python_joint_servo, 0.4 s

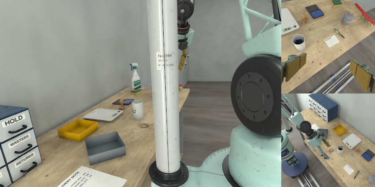R joints -31 15 134 114 2 48, 599 356 1193, 43 30 -85, 73 -67 14, 129. Torso joints 219. Camera -354 115 1352, 88 39 -27, 39 -92 -7
arm.servo_j([-0.542, 0.268, 2.338, 1.987, 0.035, 0.834])
arm.gripper.move(0.129)
torso.move(0.219)

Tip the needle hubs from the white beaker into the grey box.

arm.servo_j([-0.510, 0.429, 2.370, 2.112, 0.364, 0.599])
arm.gripper.move(0.117)
